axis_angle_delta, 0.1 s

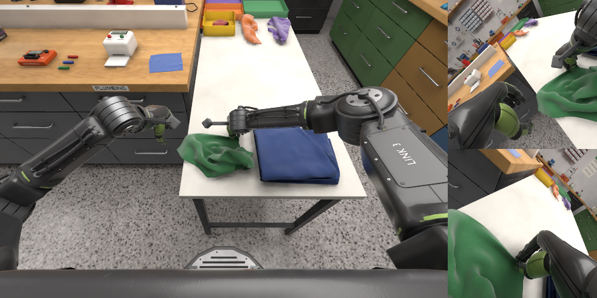R 584 -33 21, 0 0 -100, 100 2 0, 3, tips 15 35 126, 21 51 126, 4 54 127, -13 48 122, -28 49 110. L 479 182 162, 5 -1 -100, -99 13 -5, 45, tips 15 -17 124, 21 -77 125, 4 -77 125, -12 -78 122, -28 -80 110. Base. Head 0 55. Camera 96 1 627, 57 0 -82, 0 -100 0

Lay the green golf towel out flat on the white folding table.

right position: 0.1 0.0 1.5; rotation: 1.00 0.07 -0.04 0.5; gripper: 0.0; thumb: 0.2 2.2 -0.7; index: -0.1 -0.9 -0.4; middle: 0.0 -0.8 -0.4; ring: 0.0 -0.1 0.0; little: 0.0 0.0 0.0
left position: 0.0 0.0 0.0; gripper: 4.5; thumb: 0.0 0.0 0.0; index: 0.0 -0.1 0.0; middle: 0.0 0.0 0.0; ring: 0.0 0.0 0.0; little: 0.0 -0.1 0.0
base: 0.0 0.0 0.0
